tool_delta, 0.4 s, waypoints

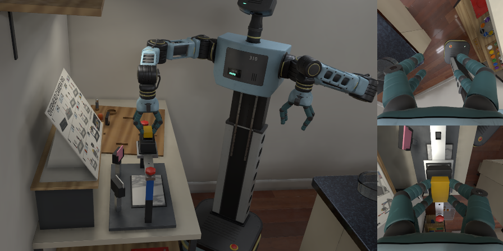R -99 664 1225, 4 100 -2, 99 -4 17, 26, tips 18 -21 130, 19 22 131, -19 22 130, -19 -21 130. L 455 579 1211, 0 100 0, -89 0 46, 60, tips 19 38 131, 19 -38 131, -19 -37 131, -19 38 131. Base. Camera 978, 4 46 89, 100 -9 0

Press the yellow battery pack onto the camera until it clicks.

R493499505501499499486t500528486i500455470m500458474r500541474 L500500500500500500501t500501500i500501500m500500500r500500500 B500500500
